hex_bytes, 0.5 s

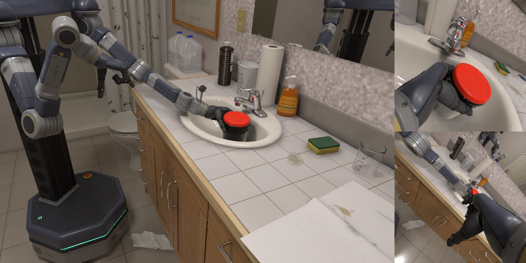R -260 325 860, 6 100 6, 75 -9 65, 71, tips 15 -12 123, 16 105 124, 6 44 74, -10 40 66, -22 39 59. L 173 527 1005, 61 44 -66, -73 -1 -68, 96, tips 12 13 122, 20 -105 125, 4 -100 127, -13 -99 122, -28 -95 107. Camera 1324, 2 49 87, 100 -3 0

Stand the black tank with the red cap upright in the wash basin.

8047FF7FE8008008004138008008008008008008008008008008008008008008008008018018008008000007F8AF18187F36AC7B87FE67581D7F47797F28007E67F3
